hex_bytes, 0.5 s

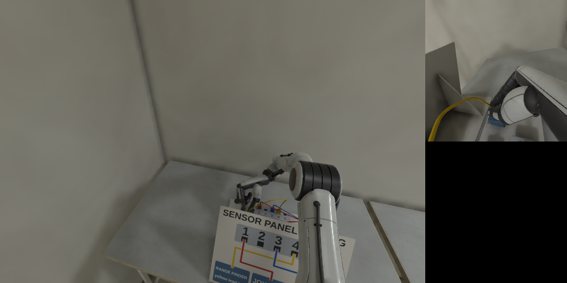R 146 724 463, -22 63 -75, -96 0 28, 0, tips 22 53 178, 24 73 178, 8 62 104, -14 57 92, -30 56 83. Base. Camera 815, 0 58 81, 100 0 0

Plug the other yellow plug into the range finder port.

7D07FB821800800800FFF7F97DB8147F782081380D8007CA80180D7C580080C7D5800800800
